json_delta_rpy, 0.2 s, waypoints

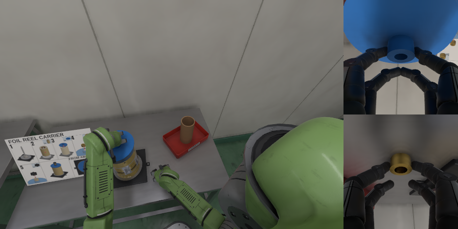R 436 -144 27, 53 -3 -85, 5 100 0, 31, tips 18 -23 147, 18 24 147, -18 21 146, -18 -21 146. L 575 15 312, 57 -11 -81, 19 98 0, 35, tips 19 25 146, 18 -26 146, -18 -5 140, -18 5 140. Base. Camera 102 -39 927, 58 -32 -75, -48 -88 0

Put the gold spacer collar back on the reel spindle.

{"right": {"position": {"x": 0.2, "y": 0.3, "z": -0.2}, "grip": 0.10, "thumb": {"thumb_x": 0.0, "thumb_y": 23.0, "thumb_z": -11.0}, "index": {"index_x": 0.0, "index_y": -34.0, "index_z": -17.0}, "middle": {"middle_x": 0.0, "middle_y": -30.0, "middle_z": -15.0}, "ring": {"ring_x": 0.0, "ring_y": 30.0, "ring_z": -16.0}}, "left": {"position": {"x": -0.8, "y": 0.5, "z": -24.7}, "grip": 0.16, "thumb": {"thumb_x": -0.2, "thumb_y": -31.9, "thumb_z": -14.0}, "index": {"index_x": -1.0, "index_y": 43.0, "index_z": -22.5}, "middle": {"middle_x": 0.0, "middle_y": 19.0, "middle_z": -11.9}, "ring": {"ring_x": 0.0, "ring_y": -19.1, "ring_z": -11.1}}}
